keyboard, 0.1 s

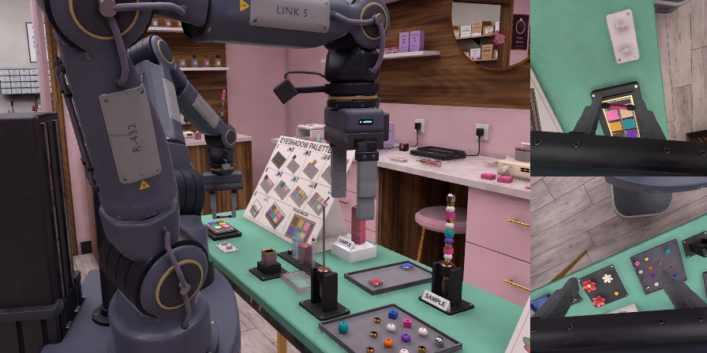R 110 158 641, 0 100 0, -12 0 99, 110. L -127 375 1376, 0 100 0, -99 0 -14, 44. Base. Camera 451, 0 19 98, 100 2 0

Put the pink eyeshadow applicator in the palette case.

L> a1 f3 w6 q4 x3
